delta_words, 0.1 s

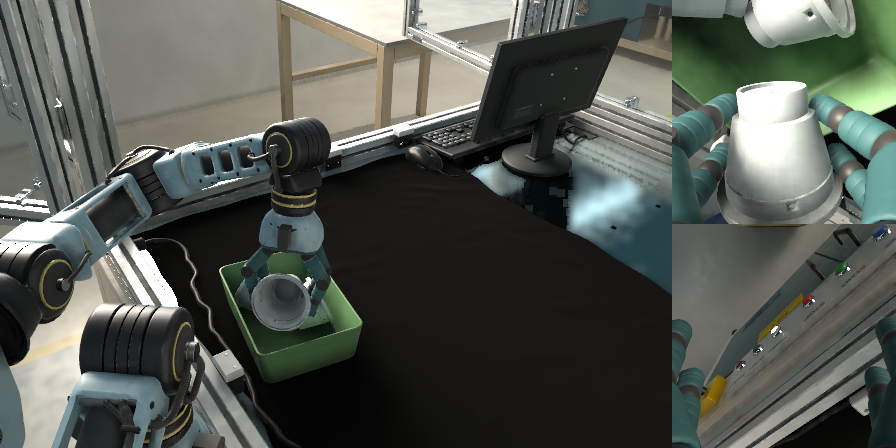R -149 553 336, 0 100 0, 20 0 98, 112, tips 19 -66 131, 19 66 131, -19 66 131, -19 -66 131. L -66 558 668, -8 98 -18, 98 4 -21, 42, tips 19 23 132, 19 -35 132, -19 -42 131, -19 37 131. Camera 673, 0 55 84, 100 0 0

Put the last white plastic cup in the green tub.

R right 0 tipaway 0 L right 1 down 34 tipaway 1 cw 4 tipleft 3 close 15t500493498i500507500m500510500r500494500
